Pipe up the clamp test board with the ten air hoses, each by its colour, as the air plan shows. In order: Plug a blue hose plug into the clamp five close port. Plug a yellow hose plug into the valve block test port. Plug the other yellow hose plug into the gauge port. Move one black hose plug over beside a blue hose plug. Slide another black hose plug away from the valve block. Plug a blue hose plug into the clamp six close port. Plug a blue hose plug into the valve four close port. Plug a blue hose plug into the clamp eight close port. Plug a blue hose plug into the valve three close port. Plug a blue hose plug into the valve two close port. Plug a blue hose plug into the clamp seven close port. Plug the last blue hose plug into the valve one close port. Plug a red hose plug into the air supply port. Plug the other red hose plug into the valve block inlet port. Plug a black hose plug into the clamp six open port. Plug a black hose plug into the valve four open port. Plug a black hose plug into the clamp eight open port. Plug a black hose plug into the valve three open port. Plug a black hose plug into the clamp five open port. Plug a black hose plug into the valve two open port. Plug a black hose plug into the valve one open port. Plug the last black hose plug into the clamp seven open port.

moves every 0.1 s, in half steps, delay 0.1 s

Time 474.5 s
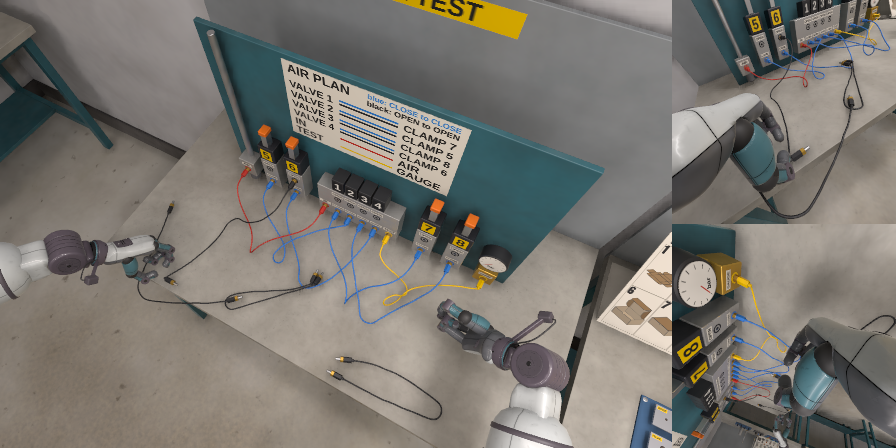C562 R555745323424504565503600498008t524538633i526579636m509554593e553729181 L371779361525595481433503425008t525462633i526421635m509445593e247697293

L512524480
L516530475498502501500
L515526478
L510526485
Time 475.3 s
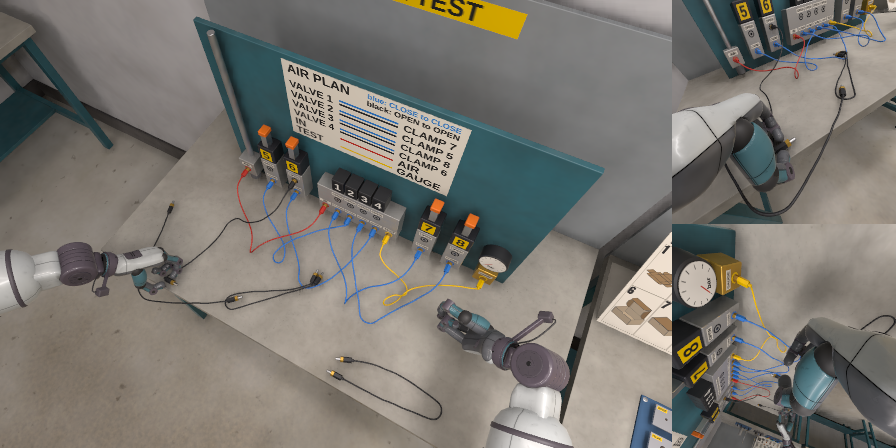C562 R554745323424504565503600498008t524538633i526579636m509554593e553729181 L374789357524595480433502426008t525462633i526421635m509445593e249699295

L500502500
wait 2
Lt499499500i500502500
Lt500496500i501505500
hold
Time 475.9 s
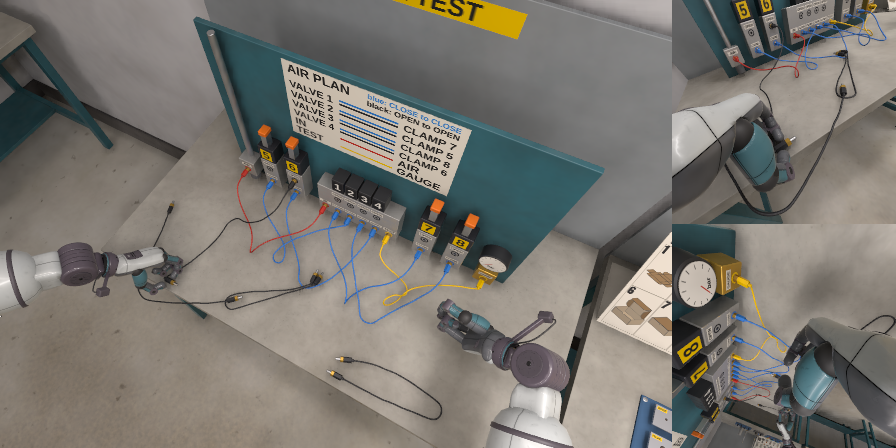C562 R555745323424504565503600498008t524538633i526579636m509554593e553729181 L374789357524595480433502426007t524462633i526422635m509445593e249699295

Lt500496500i501505500
Li500505500
Lt499498500i500505500
Lt500501499i500501499
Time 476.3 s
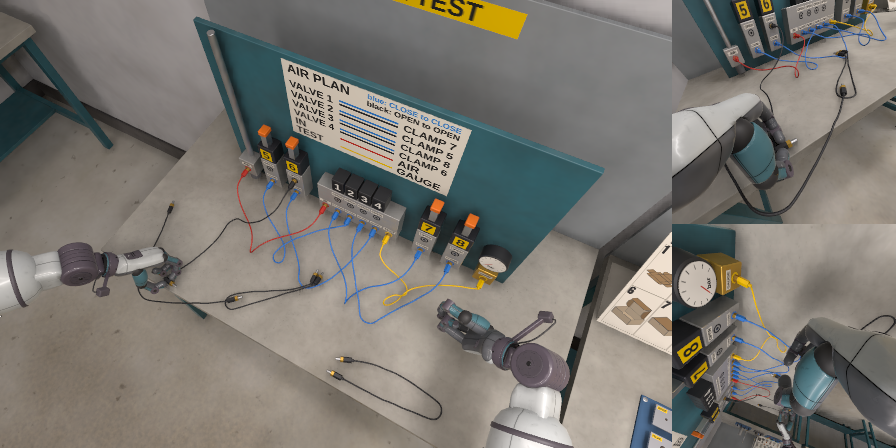C562 R555745323424504565503600498008t524538633i526579636m509554593e553729181 L374789357524595480433502426001t524458633i527427636m509445593e249699295

Lt501499498i501502498m500500496
hold
Lt500496499i500503499m500500496
Lt500497500m500500496
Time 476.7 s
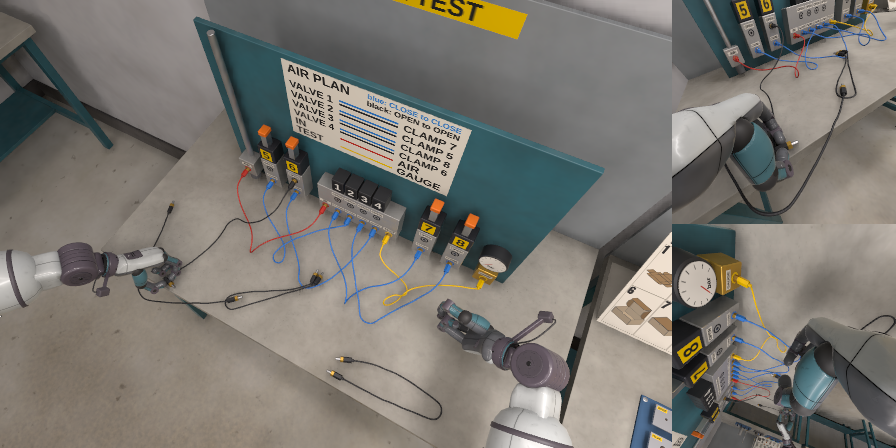C562 R555745323424504565503600498008t524538633i526579636m509554593e553729181 L374789357524595480433502426000t525458632i528429635m509445589e249699295

Lm500500496
Lm500500496
Lt500497499m500500496
L500496500m500500496
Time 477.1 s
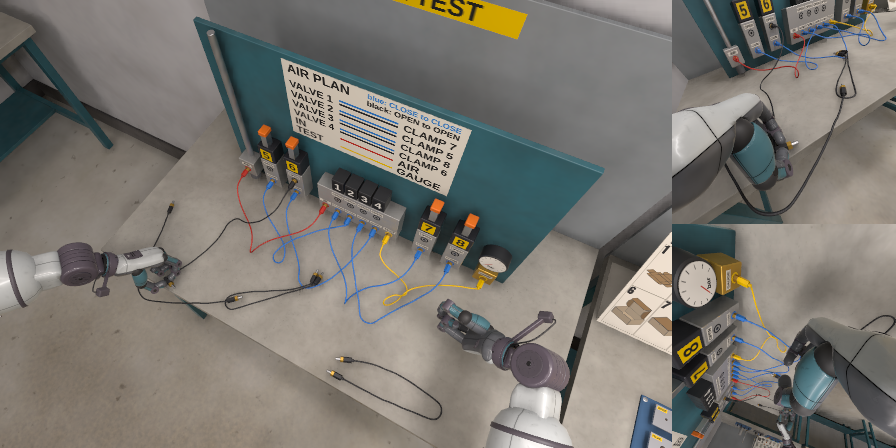C562 R555745323424504565503600498008t524538633i526579636m509554593e553729181 L374789357524595480433502426000t524457633i527429635m509445584e249699295

L502488499
L502482499i501503499
L500480500
L498482501
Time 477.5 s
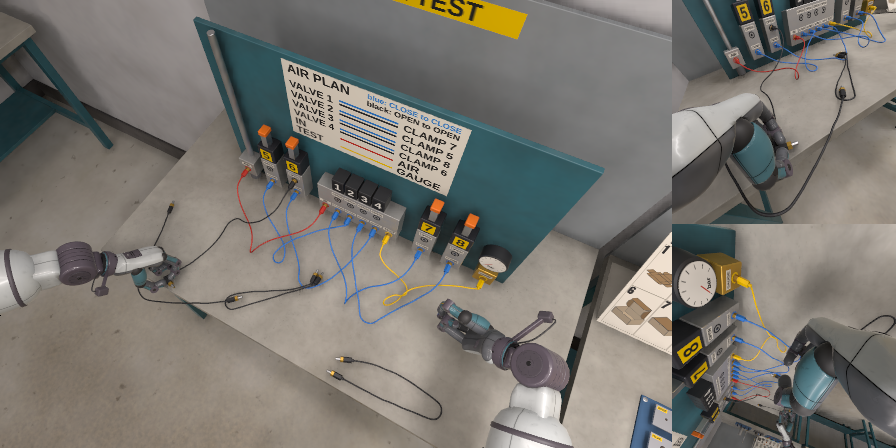C562 R555745323424504565503600498008t524538633i526579636m509554593e553729181 L374786356524595480433502426000t524457633i527429635m509445581e248699295

L498482501t501497499i500503499
L501480502
L501480502t501498500i500502500m500500501
Lm500500503
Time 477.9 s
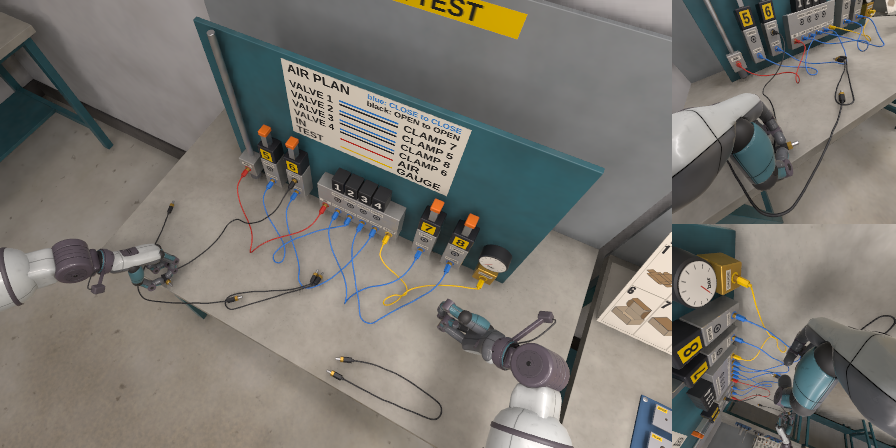C562 R554745323424504565503600498008t524538633i526579636m509554593e553729181 L374783357524595480433502426000t524457633i527429635m509445581e248698294

L500496500i500502499
Lt500497499i500503499m500500503
hold
L502498499500498500500
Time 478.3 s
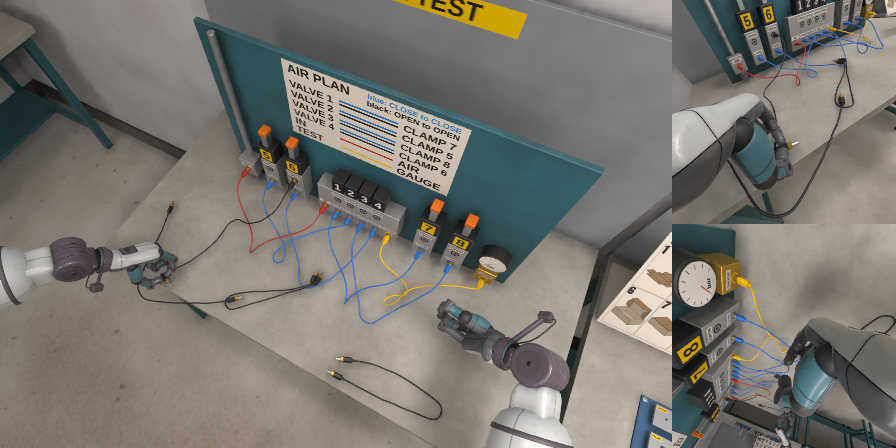C562 R555745323424504565503600498008t524538633i526579636m509554593e553729181 L374782357524595480433502426000t525457633i527429636m509445584e248698294

L510488497500492500500t500495498i501505497m500500499
L518476492500484500500m500500497
L532464487500476500500m500500496
L539456483500470500500t501494498i501506497m500500496
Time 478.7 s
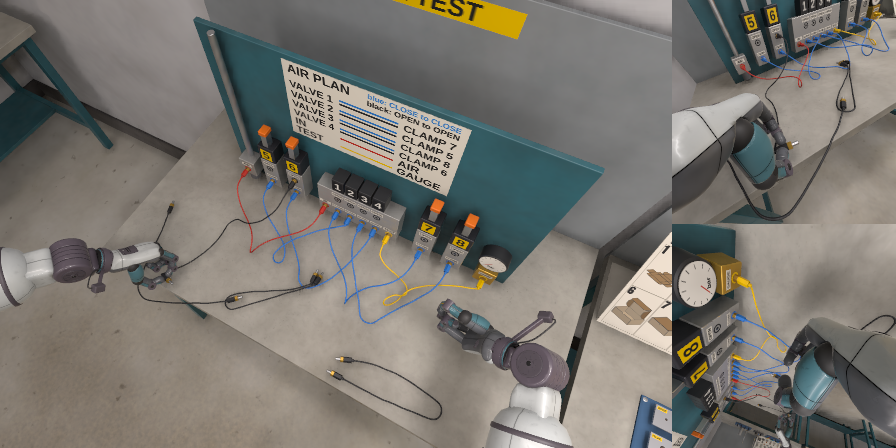C562 R554745323424504565503600498008t524538633i526579636m509554593e553729181 L376779356526595482439502421000t524456633i527430636m509445583e248698294

L546454479500466500500t501493497i501507496m500499497
L549456478500466500500t501492497i502508496
L552462478500466500500t501491496i502509495e528496539
L555466479500466500500t501490496i502510495
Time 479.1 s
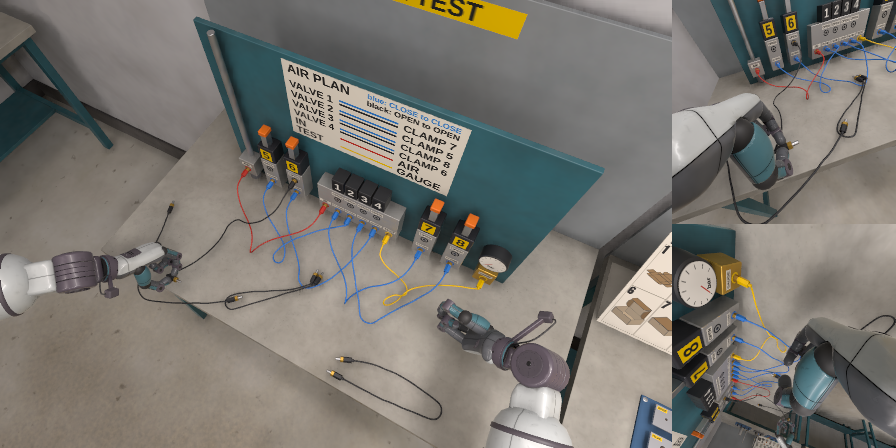C562 R555745323424504565503600498008t524538633i526579636m509554593e553729181 L386769352529595488459501409000t524456633i527430636m509444579e251698299

L556472478498466501500t502489495i502511494
L557480475492468502500t501489495m500500499
L561482474490470503500e569500572
L564482472488470502500
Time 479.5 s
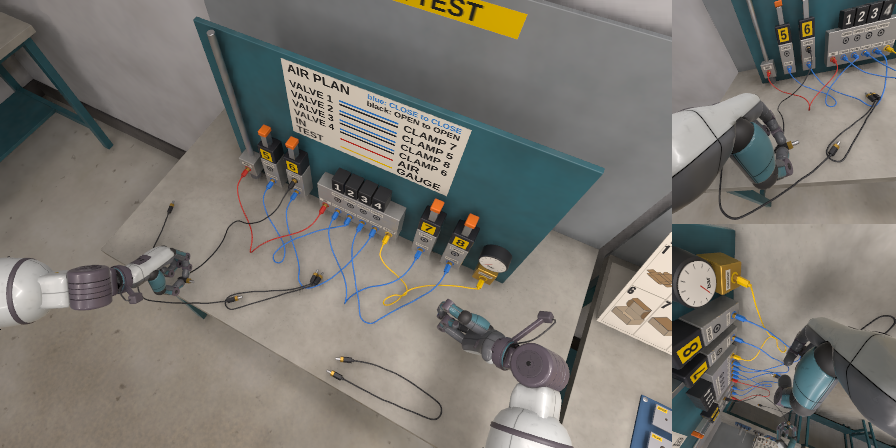C562 R554745323424504565503600498008t524538633i526579636m509554593e553729181 L397764348532595492481498402000t525456633i528430636m509444579e262698311

L568484470488468502500
L570484466488468502500e598498579
L571484468489470504500
L572484470487470505500
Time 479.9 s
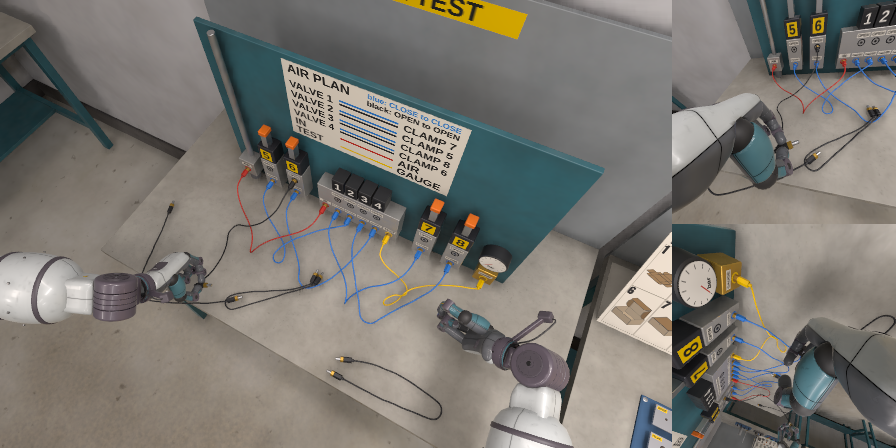C562 R554745323424504565503600498008t524538633i526579636m509554593e554730181 L411760341533594492503490401000t525456633i528429636m509444578e281698326

L573486471486470503500
L574488469486470503500e619494558
L575490470488470502500
L576488472488468502500
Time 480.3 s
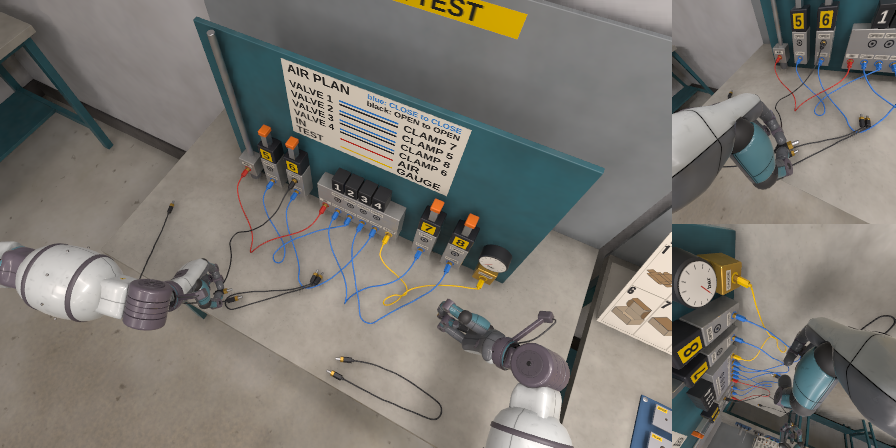C562 R554744323424504565503600498008t524538633i526579636m509554593e553729181 L425757335534594491525481405000t525455633i528429636m509444578e304697338

L575494475487470501500e615502535
L578494480486470499500
L580496484485472494500
L584498483486472492500e595510514
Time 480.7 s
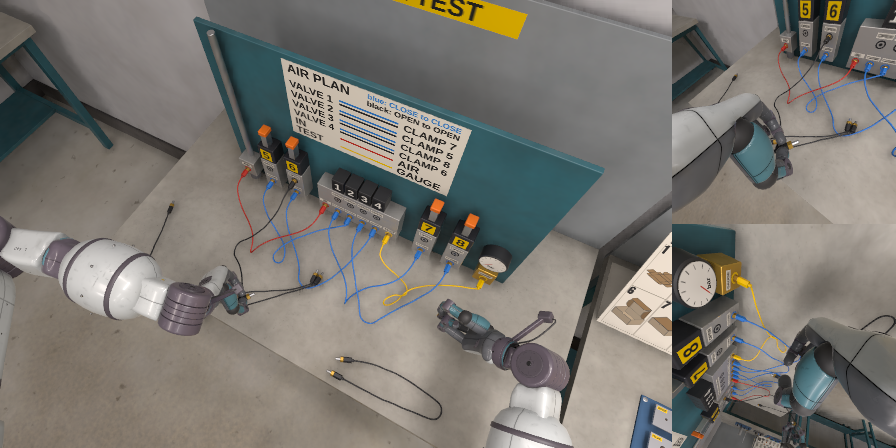C562 R555745323424504565503600498008t524538633i526579636m509554593e553729181 L441756331537592490544473415000t525455633i528429636m509444578e326699343

L585496485486474492500
L588496486486474492500
L586500491485474490500e585516506
Re503502496 L588496498487472489500
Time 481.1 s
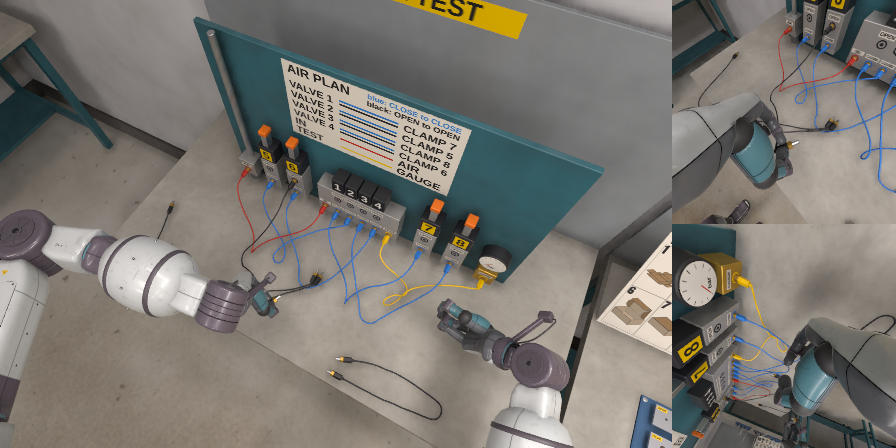C562 R554745323424504565503600498008t524538633i526579636m509554593e553729181 L459755328545589488558461428000t525455633i528429636m509444578e345701345

L584496504485472490500
L583492509485472490500
L572500515485472490500
L566498525487472489500
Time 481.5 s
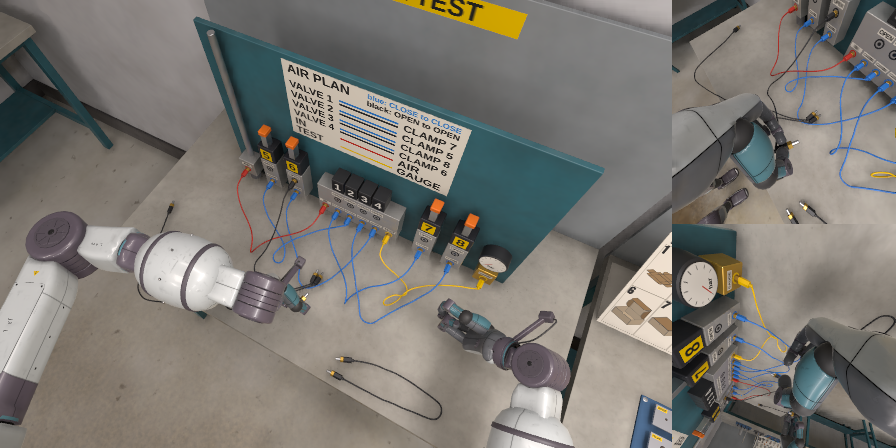C562 R554745323424504565503600498008t524538633i526579636m509554593e554729181 L477754329553584489568451445000t525455633i528429636m509444578e359704344

R500500500 L563500541490476490500
L561502553492480489500e537510493
L559500557492482490500
L555500559494484489500
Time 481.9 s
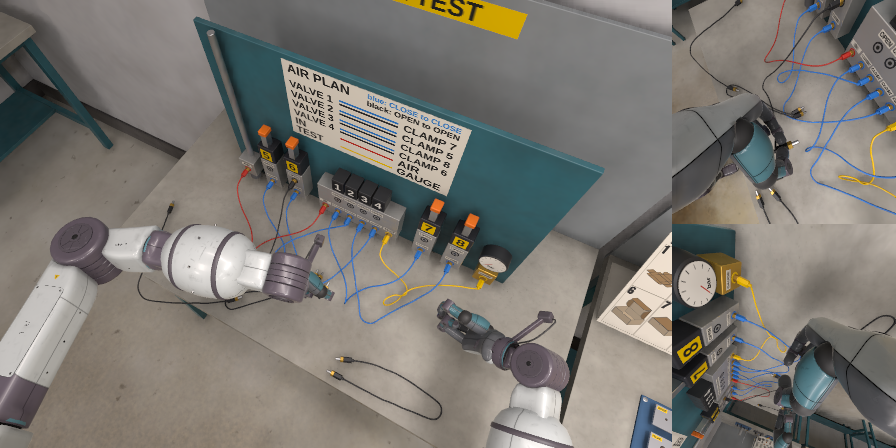C562 R555745323424504565503600498008t524538633i526579636m509554593e554729181 L490754338560580492572442461000t525455633i528429636m509444578e368706343

L553502560495484491500e535506492
L553504564497484490500t502490495
L555504568497486490500
L555506570497490490500e540502490
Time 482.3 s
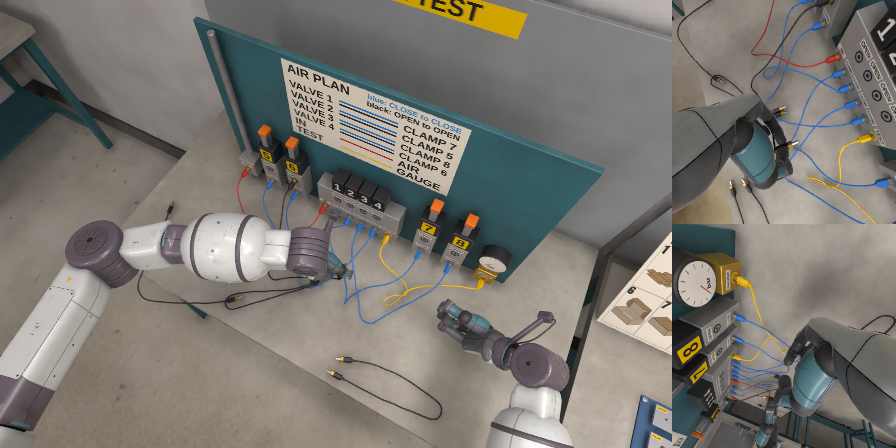C562 R554745323424504565503600498008t524538633i526579636m509554593e554729181 L501754350565576495572437472000t525456633i528430636m509444578e376708341

L552506574500500491500
L547506577505512493500
L537508576508518493500
L526506568506516494500e519496494
